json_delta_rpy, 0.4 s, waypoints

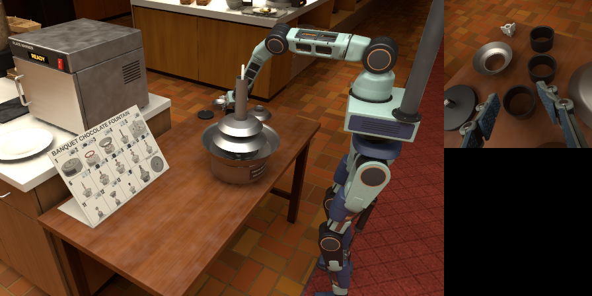R 664 -348 51, 38 -59 -71, -84 -54 0, 64. Base. Camera 151 1313 923, 27 -80 -54, -95 -33 1

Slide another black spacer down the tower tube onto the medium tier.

{"arm": {"position": {"x": 1.5, "y": 0.9, "z": -15.4}, "rotation": {"roll": 0.0, "pitch": 0.0, "yaw": 0.1}}}
